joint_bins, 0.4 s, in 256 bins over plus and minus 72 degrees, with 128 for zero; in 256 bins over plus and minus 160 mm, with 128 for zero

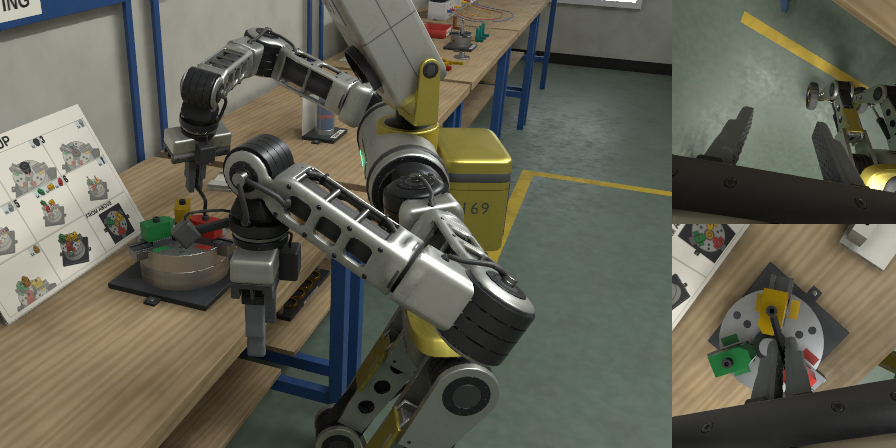R joints 112 30 -97 108 -83 101 -45, 417 -132 183, 15 -25 -96, -86 -51 0, 5. L joints 84 99 -53 121 108 -115 19, 260 420 222, 0 0 -100, -13 -99 0, 62. Torso joints 394. Base. Camera 210 1190 725, -4 -90 -43, -100 4 2

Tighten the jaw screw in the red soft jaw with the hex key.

127 129 128 128 127 127 124 0 128 128 128 128 128 128 128 143 128 128 128 128
